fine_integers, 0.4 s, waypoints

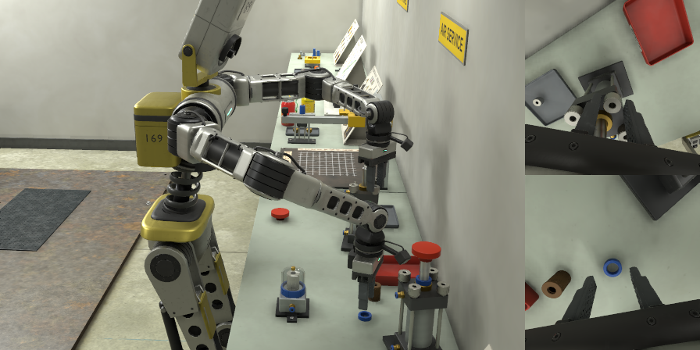R 476 -295 54, 0 0 -100, -28 -96 0, 50. L 507 81 196, 0 0 -100, -64 -77 0, 33. Base. Camera 388 -1694 865, -10 93 -34, 99 11 0
47602,-29453,5386,-31074,4437,-45,4978,50727,8141,19565,29518,-10665,5,3322,0,0,0

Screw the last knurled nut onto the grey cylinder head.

47586,-29444,5384,-31074,4437,-44,4978,51092,8809,24959,29905,-9531,9,2894,1,0,0
